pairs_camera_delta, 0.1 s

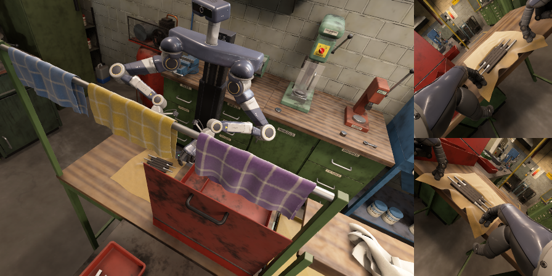R -289 37 1202, -15 87 47, -14 45 -88, 46, tips 15 16 124, 24 77 125, 6 77 124, -9 40 66, -21 39 59. L -112 119 1151, -33 79 51, 62 -22 75, 48, tips 15 -15 125, 24 -77 126, 7 -79 125, -10 -40 66, -22 -39 59. Base. Camera 873, 15 -73 -66

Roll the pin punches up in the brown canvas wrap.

R: position x=-1 y=+6 z=+0 rotation rx=-8.6 ry=+0.0 rz=+0.4 grip=-16 thumb thumb_x=+1 thumb_y=+13 thumb_z=-2 index index_x=+0 index_y=-7 index_z=-1 middle middle_x=+0 middle_y=-5 middle_z=-1 ring ring_x=-1 ring_y=+0 ring_z=-2 little little_x=+1 little_y=+0 little_z=-3 | L: position x=-4 y=+5 z=+2 rotation rx=-4.8 ry=-6.5 rz=+2.4 grip=-4 thumb thumb_x=+0 thumb_y=-3 thumb_z=+0 index index_x=+0 index_y=+2 index_z=+0 middle middle_x=+0 middle_y=+2 middle_z=+0 ring ring_x=+0 ring_y=+0 ring_z=+0 little little_x=+0 little_y=+0 little_z=-1 | base forward=+0 left=+0 turn_left=+0.0
